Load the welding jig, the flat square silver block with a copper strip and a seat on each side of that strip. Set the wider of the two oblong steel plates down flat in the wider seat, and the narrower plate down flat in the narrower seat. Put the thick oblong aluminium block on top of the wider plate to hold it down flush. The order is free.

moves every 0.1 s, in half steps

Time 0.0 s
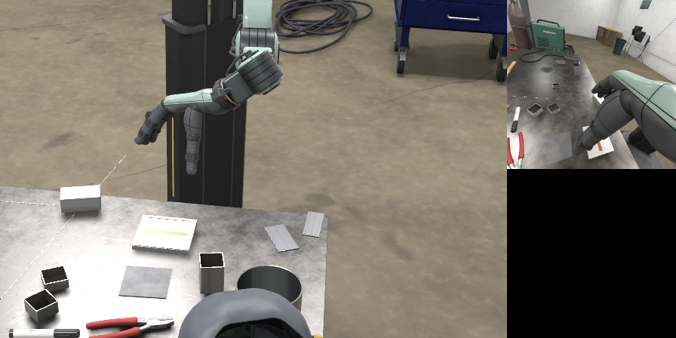C531 R466720627467591475422488561115t519487648i527625649m505626650r484626645e511699708

hold
Rm500498500
Ri497500500m500477498r500488501
Ri495500500m501448482r500451492
Ri493500499m502435455r502429465
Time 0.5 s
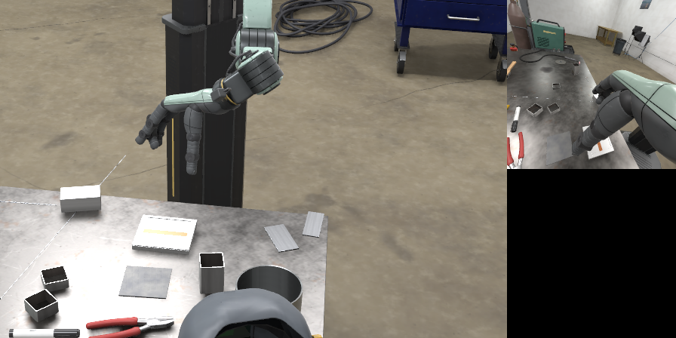C531 R466720627467591475422488561100t519487648i524625649m506587641r483594644e511699708

Rm502452449r503438437
Rm502478463r503470443
Rm501495485
Rm501498492r500500491
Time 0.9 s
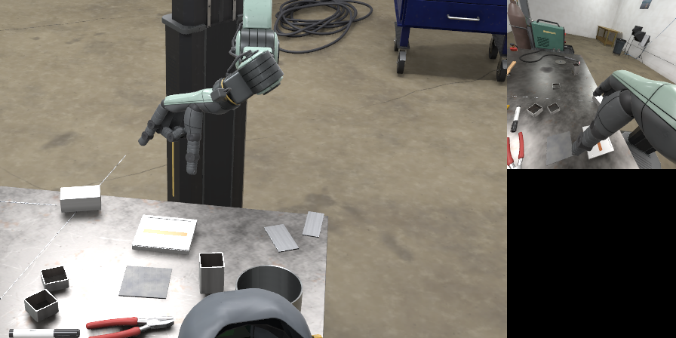C531 R466720627467591475422488561081t520487647i520621650m508553595r486548581e511698708

Ri499500500m500500494r500500498
R510506506501492502500t500503501i500497500
R524518514504482502500t500507501i500494500m500500498
R539528524506468503500t500510501i500491500
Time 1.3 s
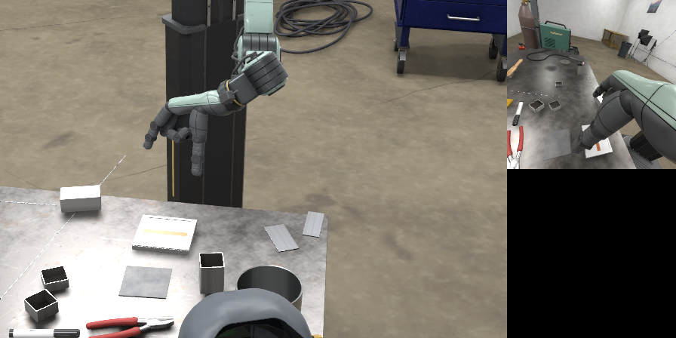C531 R470723628468591474416486553073t520492649i520615650m508553590r486548580e512703711

R549534529506456503500t500511501i500491500
R554538534507450505500t500511500i500490500
R554540534507446505500t500511500i500489498
R550540531507442505500t500510500i500489492
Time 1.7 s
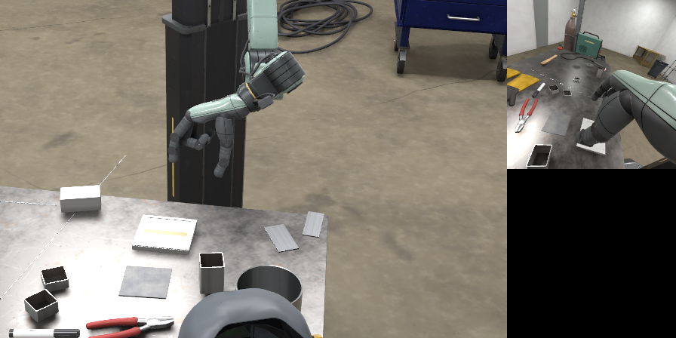C531 R482731635477592468403482515052t520506649i520602649m508553590r486548580e517720728

R549538529506440506500t500508497i501489486
R546536529503440505500t500509491i502491483
R546534529501442506500t501510485i502491488
R544532528501442509500t502510483i501497494
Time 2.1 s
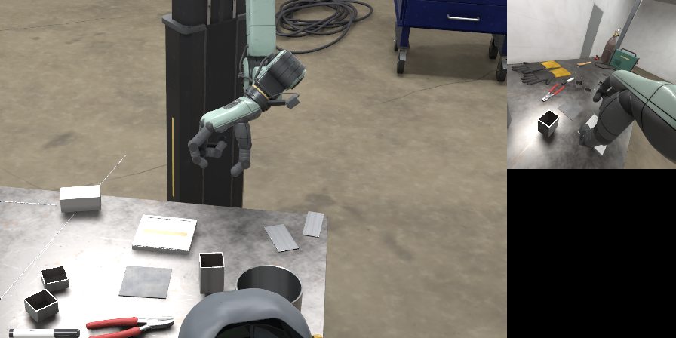C531 R493739641488592463407476470033t521518638i522588631m508552590r486548580e516733749

R542532524501440509500t502509488i501496499
R542532524499442510500t501505494
R542532524498442513500t500503498
R541532523499442514500
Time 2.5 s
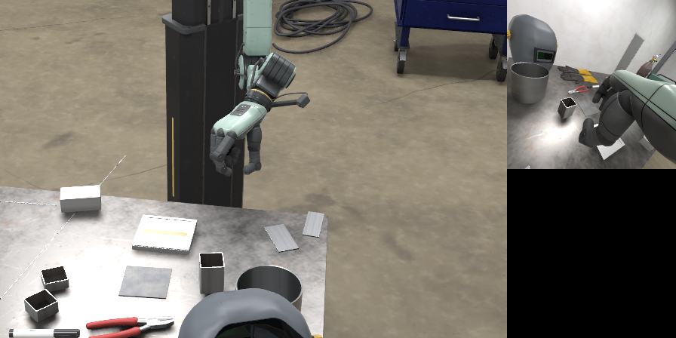C531 R503746646496592461433469433025t522525629i523586631m508552590r486548580e513739768

R539532524500444516500t500502500
R541532523501444518500t500501500
R541532523499442519500t500502500
R540532521501444518500
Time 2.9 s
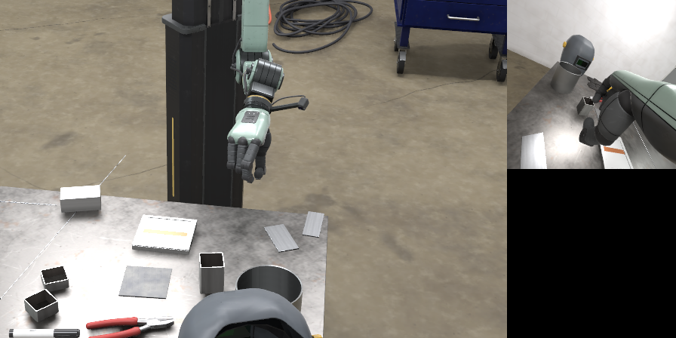C531 R512753652500592461473462412023t522527629i523586631m508552590r486548580e511742781

R540530521501446518500
R540528521503446517500
R539530519507446517500
R540532518511446515500
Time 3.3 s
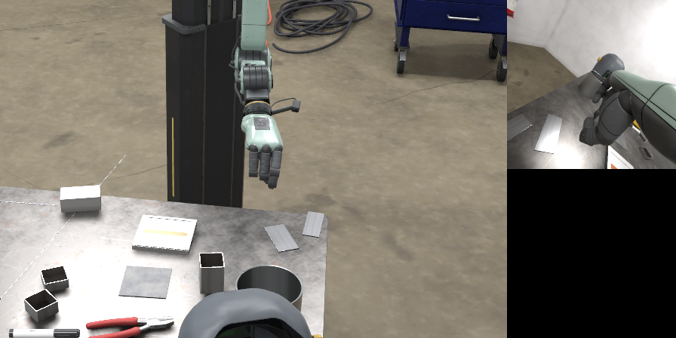C531 R521759656502593465516465408023t522527629i523586631m508552590r486548580e510742786

R542532517513444515500
R543532519515444514500
R544530521515442514500
R544532521517442513500
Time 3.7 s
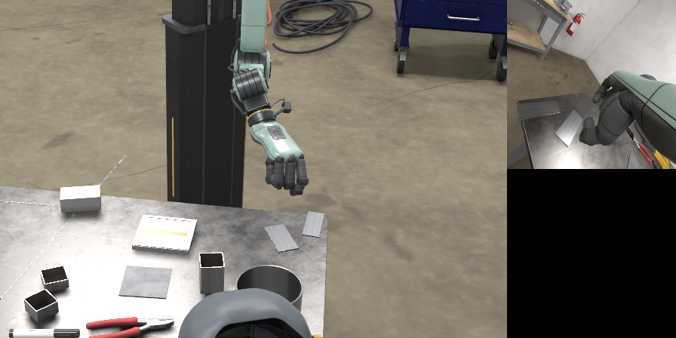C531 R530765661503596474552476418023t522527629i523586631m508552590r486548580e510742780

R546534520518444511500
R549536520519444510500
R552538523519442510500
R553540525521442509500
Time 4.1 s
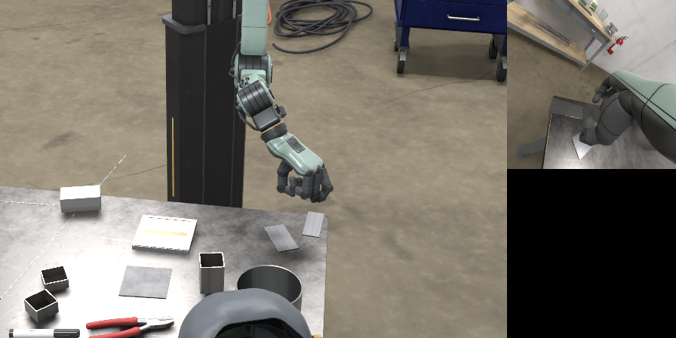C531 R541773666502599487584491446023t522527629i523586631m508552590r486548580e511740769

R552546526520444507500
R544550521516452504500
R525548511511468503500
R509540504508484502500
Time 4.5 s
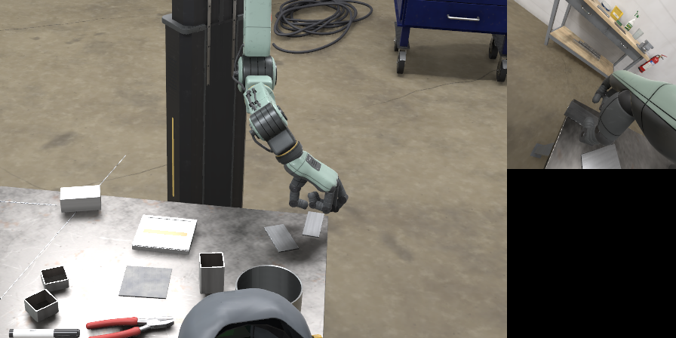C531 R550785671500600499598500479023t522527629i523586631m508552590r486548580e513737759

R501522502504494500500
R500504500
hold
hold
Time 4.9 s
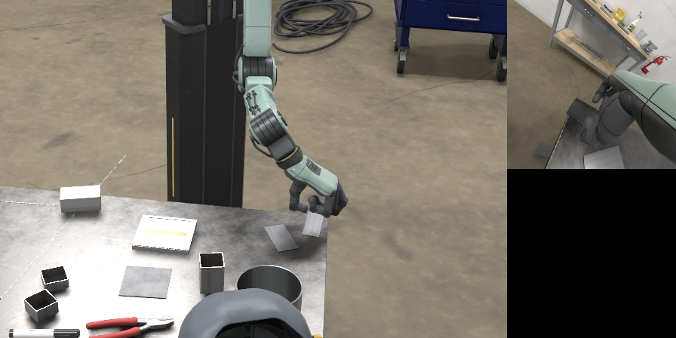C531 R550786671500600500598500481023t522527629i523586631m508552590r486548580e513736757

R498514497
R495528496
R496528498
R499520498
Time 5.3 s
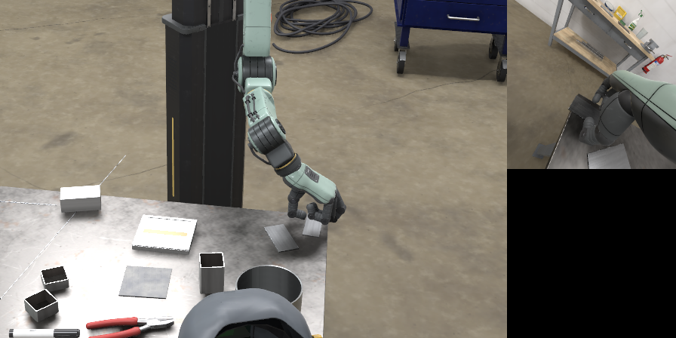C531 R550791670500600500598500481023t522527629i523586631m508552590r486548580e513736757

R499514498
R500512500
hold
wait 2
Rt500503500i500496500
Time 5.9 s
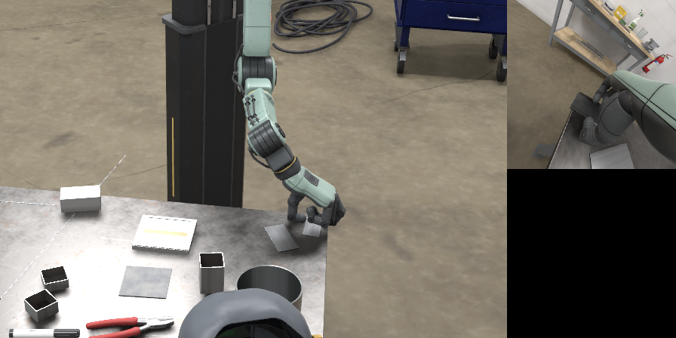C531 R550793670500600500598500481023t522527629i523585630m508552590r486548580e513736757

Rt500504500i500495500
Rt500504500i500495500
Rt500499500i500499500
Rt500501499i500498499m500500499r500500499
Rt501503498i501496498m500500496r500500497
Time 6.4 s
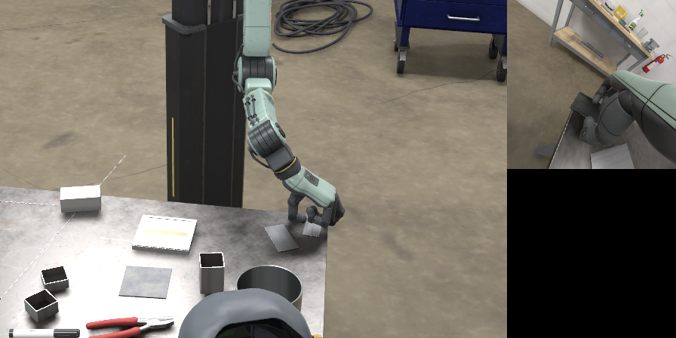C531 R550793670500600500598500481020t522529629i523582630m508553589r486548579e513736757

Rt501505498i501495498r500500496
Rm500500496
Ri501494498m500500496r500500496
Rm500500496
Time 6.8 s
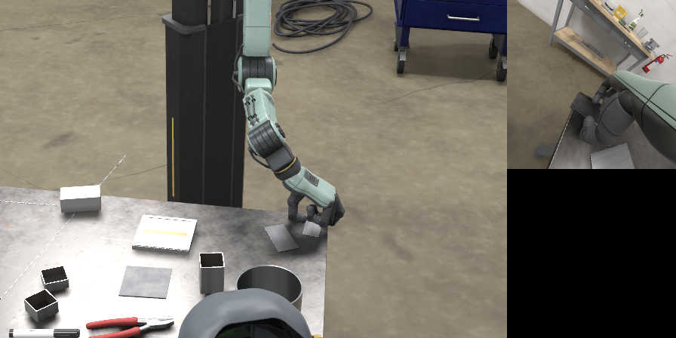C531 R550793670500600500598500481019t523529629i523582630m508553584r486548575e513736757

Rm500500496r500500497
R500498500m500500496r500501497
R500490500
R500482500t500505498m500500497r500501497
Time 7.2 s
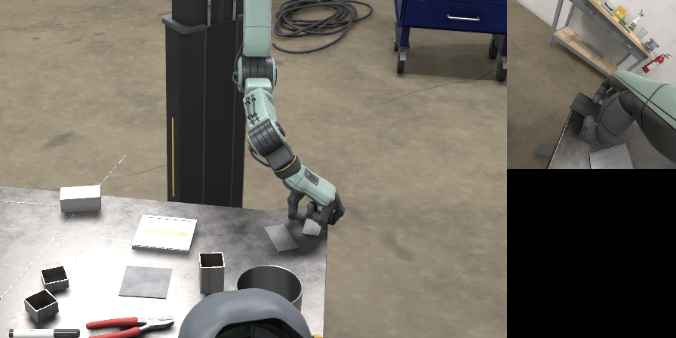C531 R550792670500600500598500481019t523529629i523582630m508553579r486549571e513736757

R500474500m500501497r500501497
R500466500
R500460500
R500466500m500501499r500502499
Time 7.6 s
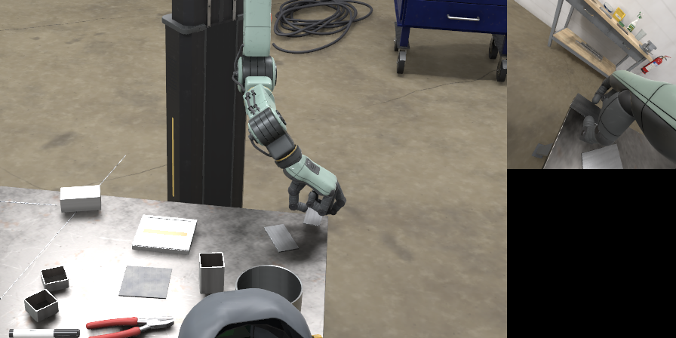C531 R550785670500600500598500481020t523529629i523582630m508554576r486550569e513736757

R500484500
R500496500
hold
hold
R481488495500506500500
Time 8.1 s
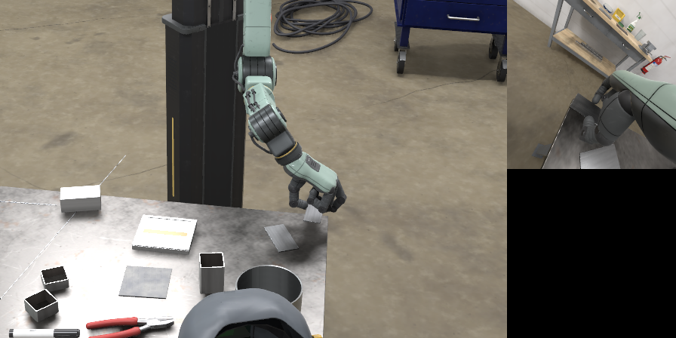C531 R550784670500600500598500481020t523529629i523582630m508554576r486552568e513736756

R459478489498514501500
R436480481498524501500
R418488478500532500500
R415494477500536500500
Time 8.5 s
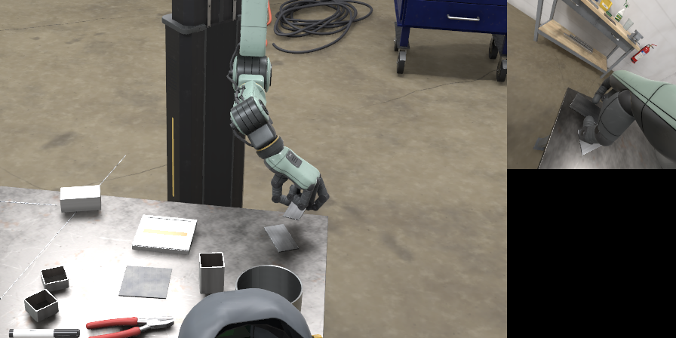C531 R539780667500600499594500467020t523529629i523582630m508554576r486552568e509736758

R420498477500536500500
R425498478498536501500
R428498479498536501500
R429500481498536501500
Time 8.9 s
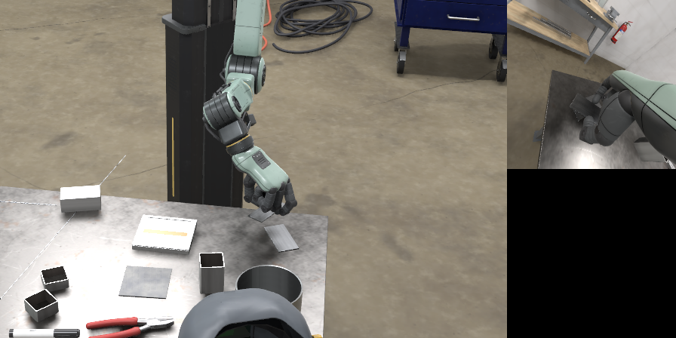C531 R521779662501600499582499442020t523529629i523582630m508554576r486552568e505737760

R432500482498536501500
R434500482497536499500
R434500482497536499500
R434500482498536501500
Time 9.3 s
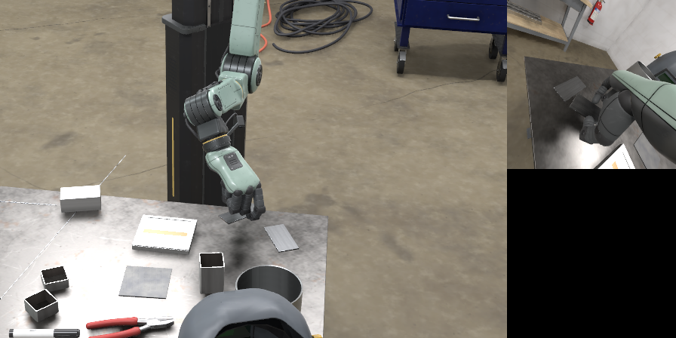C531 R504779658501600498560497420020t523529629i523582630m508554576r486552568e502738762

R433498481498536501500
R432498482500536500500
R431500480500538500500
R428500479498538501500
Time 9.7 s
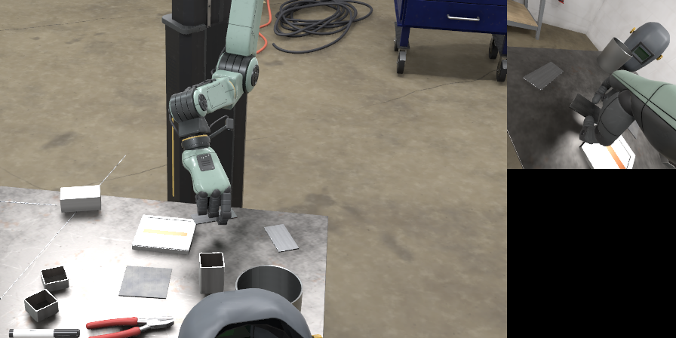C531 R488779654501600497535497406020t523529629i523582630m508554576r486552568e500737762

R426498480498536501500
R424500479497536499500
R420504477497536499500
R423516478500532500500
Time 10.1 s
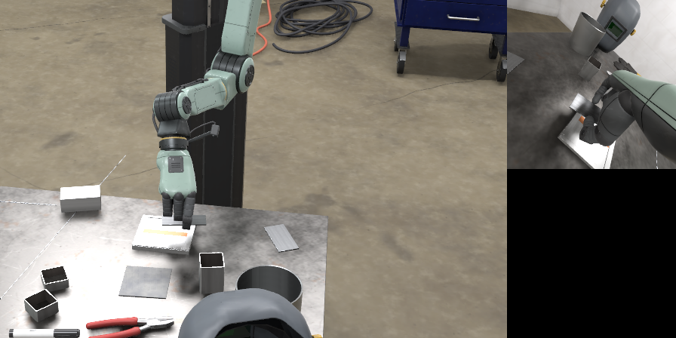C531 R471780649502600496508496400020t523529629i523582630m508554576r486552568e496736759

R434530482500528500500
R464536489498518501500
R489534497499508503500
R501520502499504503500
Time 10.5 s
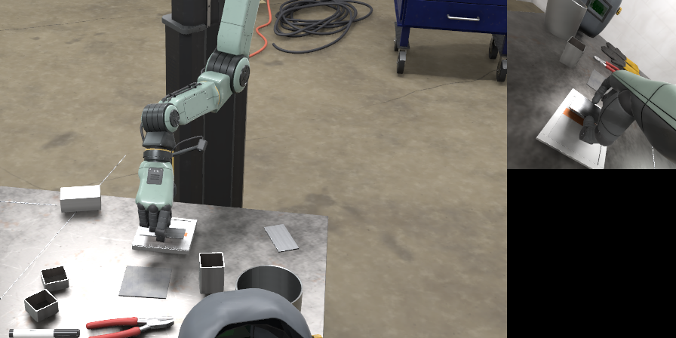C531 R462787647502600496493496400020t523529629i523582630m508554576r486552568e494735757

R503506501
hold
hold
R499504503499498498500
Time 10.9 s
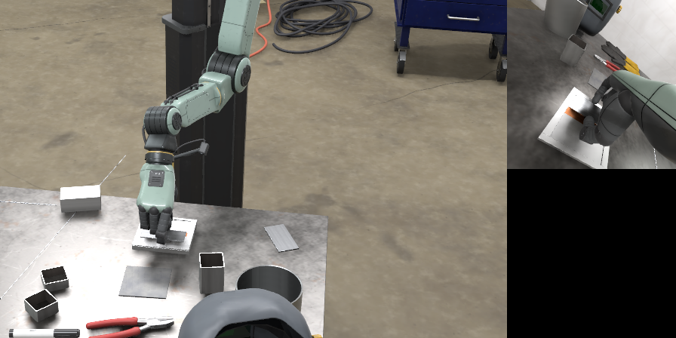C531 R462788647501600496492496400020t523529629i523582630m508554576r486552568e495735758

R499508503498498497500
R499508503500498496500
R501506502
hold
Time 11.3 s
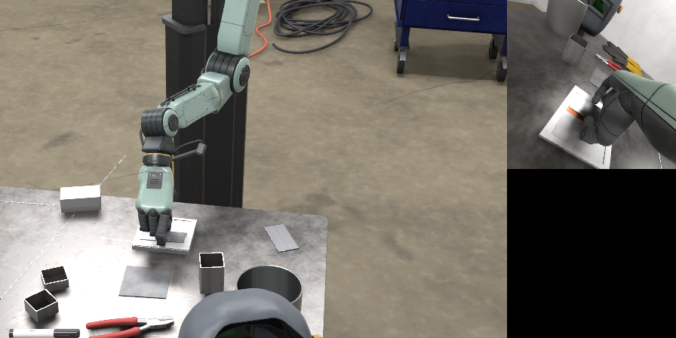C531 R462790647504600495494496400020t523529629i523582630m508554576r486552568e494735758

hold
hold
R500500500t499502499i500497499
Rt499500500i500499500
Rt500499500i500501500
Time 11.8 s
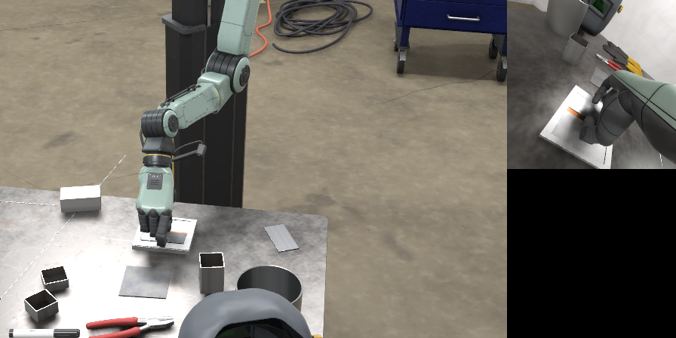C531 R462790647504600495494495400020t522529629i523582630m508554576r486552568e494735758

hold
Rt501498500i500502500
Rt500496500i499504500m500499505r500498504
Rt499494501i499507501m500498509r500499506
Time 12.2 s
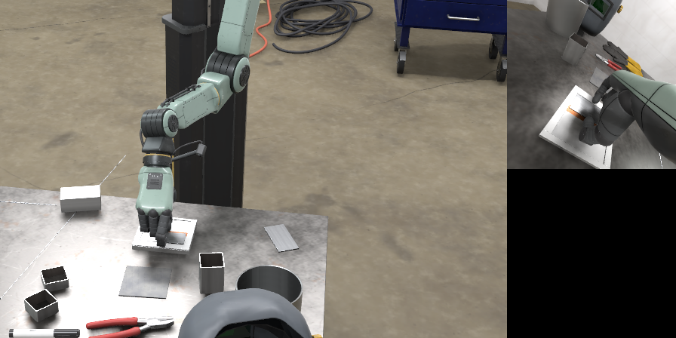C531 R462790647504600495494495400023t523527629i523584630m508554577r486551568e494735758

Rm500498509r500499506
Rm500499508r500499507
Rm500500505
R502492499r500498505
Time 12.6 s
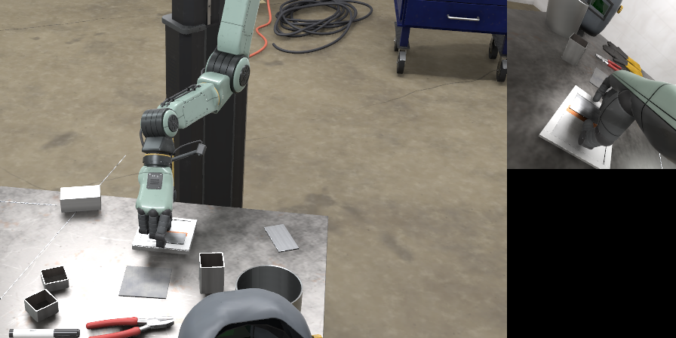C531 R462790647504600495494495400030t522522630i522590631m508552588r486549577e494735758

R503476501i499502500m500500502
R511456503495506503500i500501500m500500501
R526440506487518505500
R547444510480526505500i500499500
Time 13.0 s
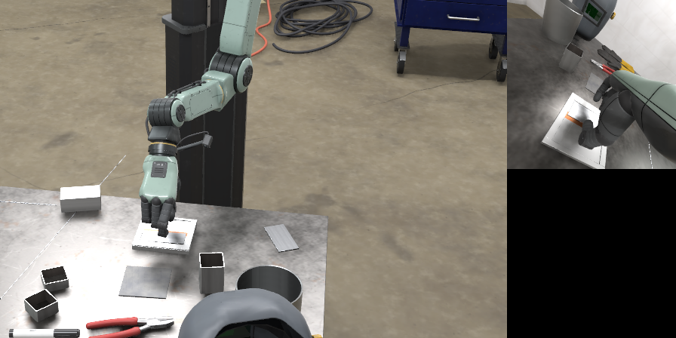C531 R465781647501600490487490401030t522522630i522591631m508552589r486548580e497737762

R565468513474530503500
R572488514471530503500
R569496511474528499500
R561500509478526494500
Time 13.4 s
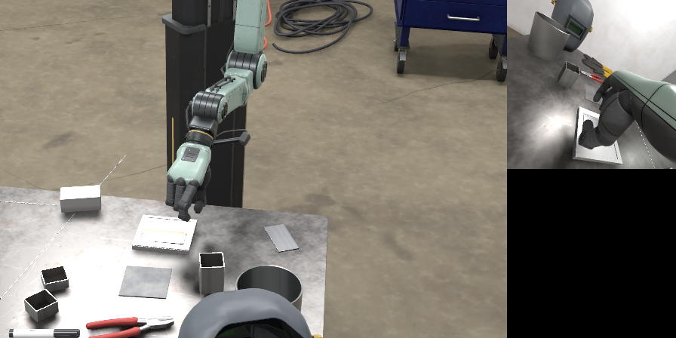C531 R479776649495596471466471410030t522522630i522590631m508552589r486548580e507741777

R556502509482526492500
R556502509483526491500
R560502507489526488500
R564502507496528484500
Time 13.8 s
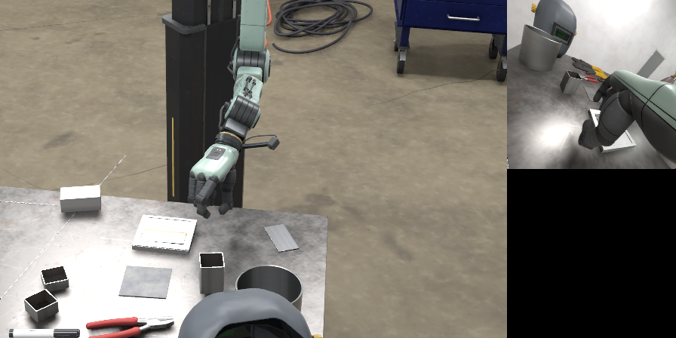C531 R492776650495592461447464423030t522522630i522590631m508552589r486548580e510742784

R566500506499530482500
R569500504508534482500
R576500505518536478500
R580500503524536482500
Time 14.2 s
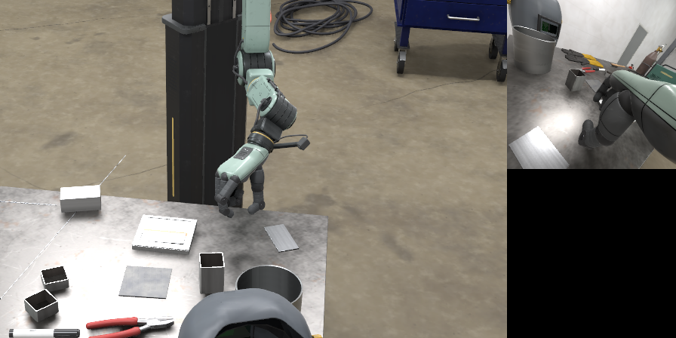C531 R507776652499594466425476439030t522522630i522590631m508552589r486548580e513741777

R580502503531534487500
R577510502535534489500
R573526502537532492500
R564538500535528496500
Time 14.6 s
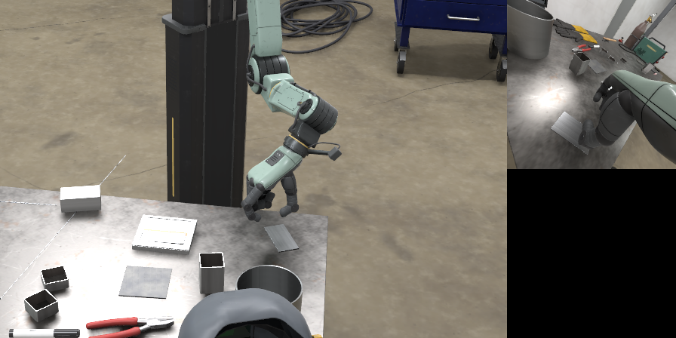C531 R522778653500599484411493455030t522522630i522590631m508552589r486548580e522736758

R542540501525520499500
R517538502513510499500
R504524502506504499500
hold
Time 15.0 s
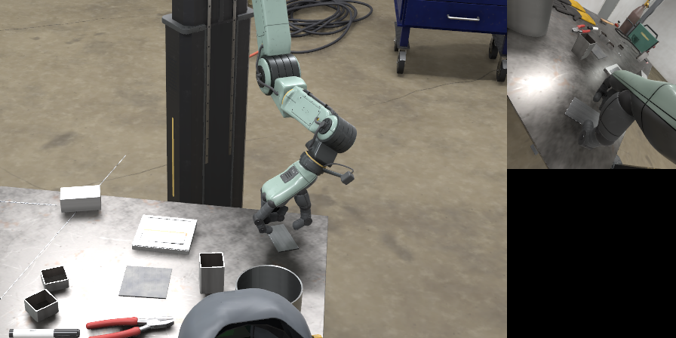C531 R530787654499600499406499467030t522522630i522590631m508552589r486548580e527731749

hold
hold
R502514499
R502526499
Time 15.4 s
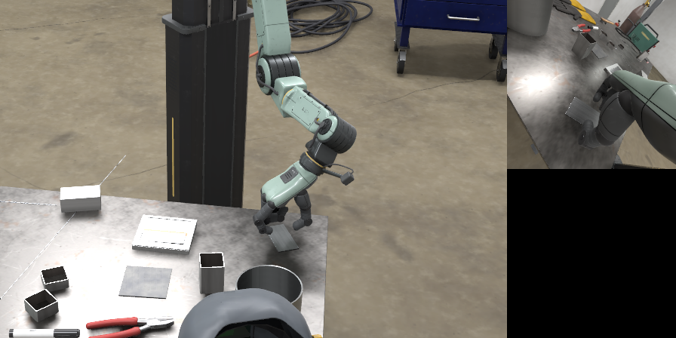C531 R530788654500600500406500467030t522522630i522590631m508552589r486548580e527731749

R501526502
R501520502
R500516500
R500512500
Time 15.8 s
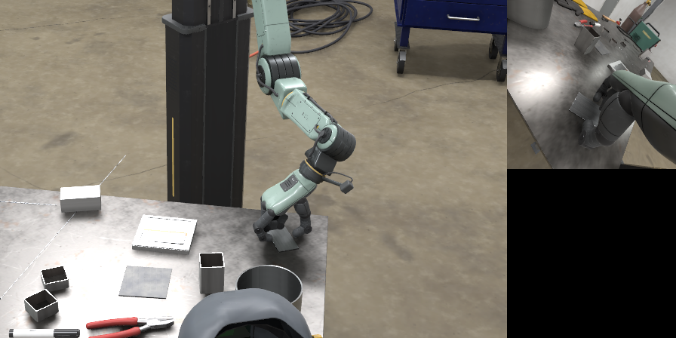C531 R530793654500600500406500467030t522522630i522590631m508552589r486548580e527731748

R500506500
hold
hold
Rt500503499i500497500
Rt501505499i501495500
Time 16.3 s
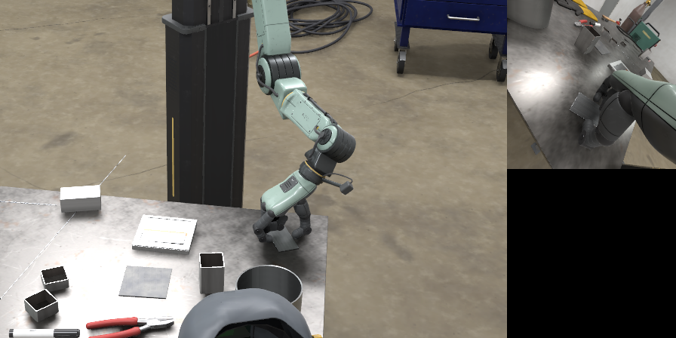C531 R530793654500600499406499467028t522523629i522589631m508552589r486548580e527731748

R500504500502498499500
Ri501495500
Rt499499500i500498499
Rt499502500i500496499m500500497r500501497
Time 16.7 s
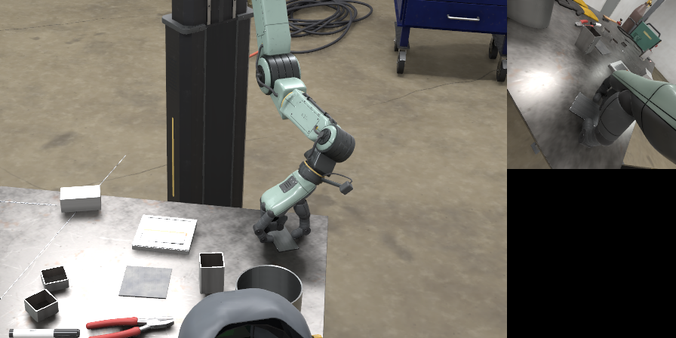C531 R530793654500600500406500466027t522524629i522587630m508552589r486548580e527731748

Rt500504499i501495498m500500496r500500496
R501498502
R501492502t501506498i501494499m500500496r500500497
R500484500m500500496r500500497
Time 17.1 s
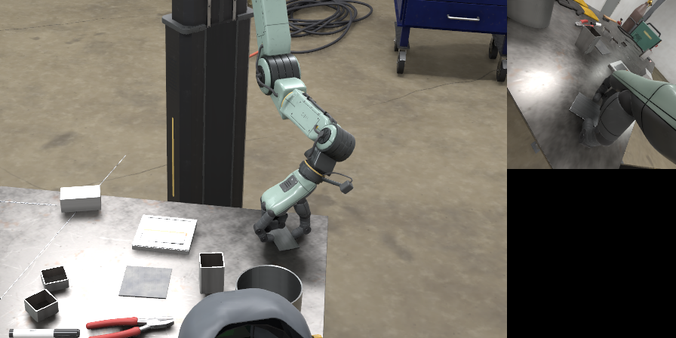C531 R530792654500600500406500466026t522524630i523587631m508552584r486548575e527731749

R499474498m500500496r500500497
R500466500i501493498m500500496r500501497
R500458500m500500496r500501497
R500466500
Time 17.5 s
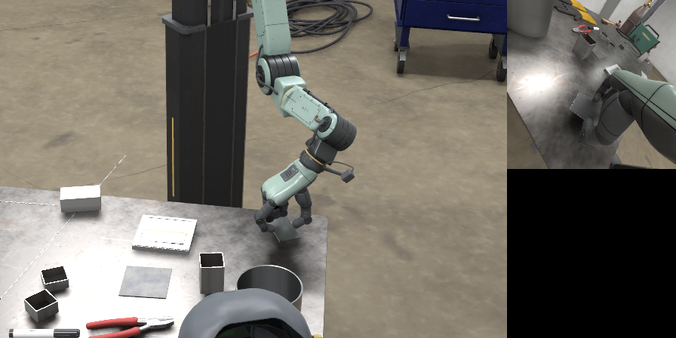C531 R530785654500600500406500466026t523524629i523587631m508552579r486549571e527731749

R500484500m500501497r500501497
R500496500
hold
Rm500501499r500501498
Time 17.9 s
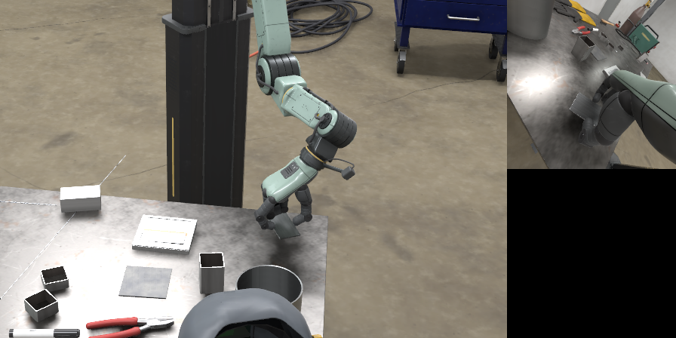C531 R530784654500600500406500466027t523524629i523587631m508553577r486550569e527731748

R491494501500496500500
R473482502500490500500
R451478503500482500500
R431482505500474500500
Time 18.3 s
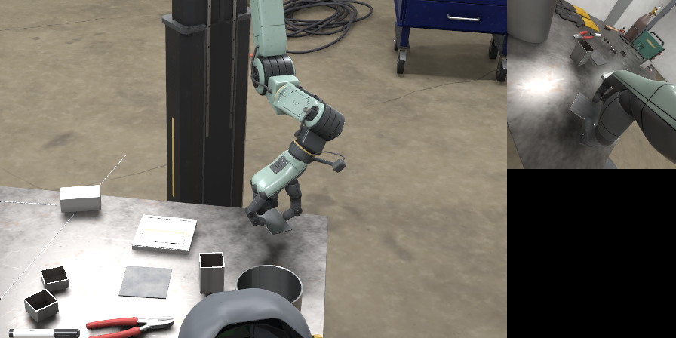C531 R522780654500600501410500456027t523524629i523587631m508554576r486551567e523733752

R422492505497468499500
R424496504497464499500
R429498504498464501500
R433498504498464501500
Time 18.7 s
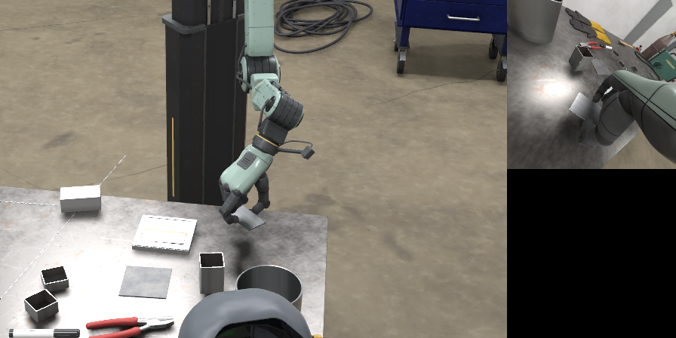C531 R506779655500600500425500434027t523524629i523587631m508554576r486551567e515738762

R436500505498466501500
R436500505498466501500
R436500505498464501500
R436500505498464501500
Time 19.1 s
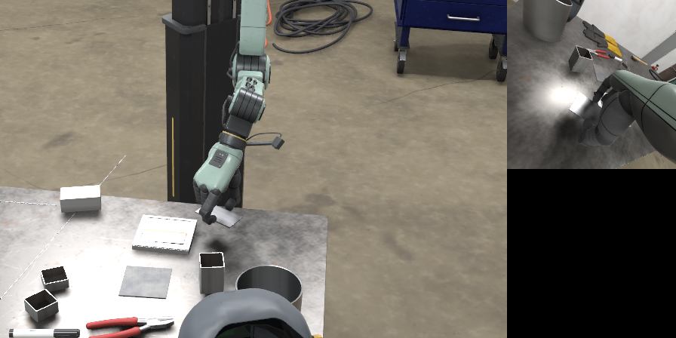C531 R493780656500600500443500418027t523524629i523587631m508554576r486551567e509740768

R433498504498466501500
R433498504497466499500
R430500506497464499500
R425502506500464500500
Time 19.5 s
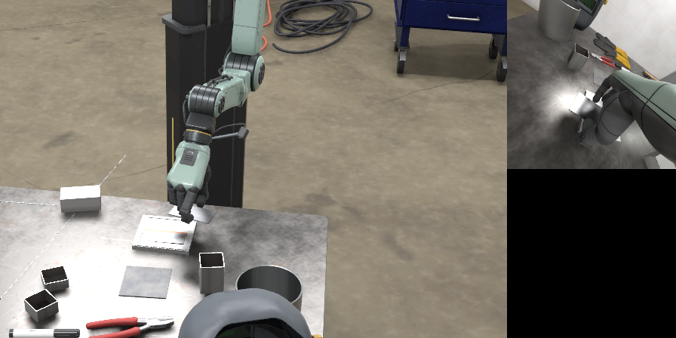C531 R476780658501600499471499404027t523524629i523587631m508554576r486551567e505740770

R429510504500466500500
R435524503498470501500
R453534502498478501500
R478536501501488502500
